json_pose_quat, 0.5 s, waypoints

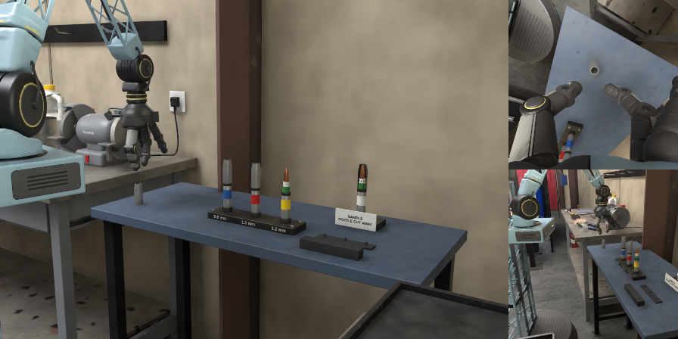R 527 234 138, 2 0 -100, 83 56 2, 38, tips 0 -32 176, 30 124 157, 0 29 178, -30 125 157. Camera -339 -1161 449, 68 70 -20, 72 -69 0
{"arm": {"position": [0.527, 0.234, 0.138], "rotation": [0.008, 0.467, 0.884, 0.007], "gripper": 0.038, "thumb": [0.000, -0.032, 0.176], "index": [0.030, 0.124, 0.157], "middle": [0.000, 0.029, 0.178], "ring": [-0.030, 0.125, 0.157]}}

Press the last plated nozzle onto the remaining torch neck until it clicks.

{"arm": {"position": [0.523, 0.245, 0.096], "rotation": [0.009, 0.459, 0.888, 0.007]}}
